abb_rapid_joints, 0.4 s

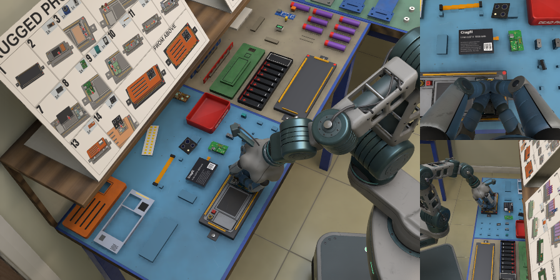R joints 45 -82 -16 136 36 40 171, 494 -76 49, 45 -22 -87, -86 -37 -35, 3, tips 0 -9 158, 11 0 158, 0 13 158, -13 0 158. Torso joints 428. Base. Camera 434 551 1061, 12 -58 -81, -99 -10 -8
MoveAbsJ [44.5,-82.3,-15.9,135.8,35.8,39.9,170.6], vmax, fine, tool0;
g_MoveTo 3.1;
Set_thumb [0.0,-9.0,158.5];
Set_index [10.7,0.0,157.8];
Set_middle [0.0,13.1,157.7];
Set_ring [-12.7,0.0,158.4];
Set_torso [428.1];
Set_base [0.0,0.0,0.0];

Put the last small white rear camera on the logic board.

MoveAbsJ [40.4,-93.5,-24.5,138.4,48.5,49.0,172.1], vmax, fine, tool0;
g_MoveTo 0.4;
Set_thumb [0.0,-0.9,154.2];
Set_index [0.1,0.0,152.1];
Set_middle [0.0,3.0,152.6];
Set_ring [-1.6,0.0,152.6];
